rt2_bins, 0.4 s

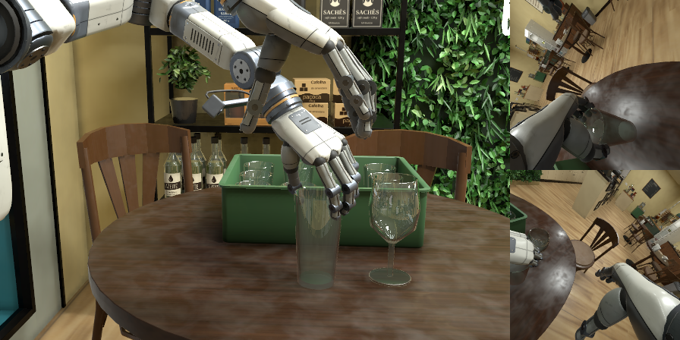R 440 53 1024, 0 0 -100, 100 0 0, 96, tips 15 -12 123, 21 106 124, 4 106 125, -13 107 122, -28 104 102. L 465 255 877, 18 18 -97, -69 73 1, 63, tips 16 -8 125, 21 -86 126, 4 -87 126, -12 -81 122, -27 -82 109. Camera 433 -523 1109, -8 97 -23, 100 8 0

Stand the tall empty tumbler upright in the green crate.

0 128 128 128 128 128 128 0 128 128 128 128 128 128 128 128 128 128 128 128 128 128 128 129 130 167 127 129 145 127 128 128 128 128 128 128 128 128 128 128 128 128 128 128 128
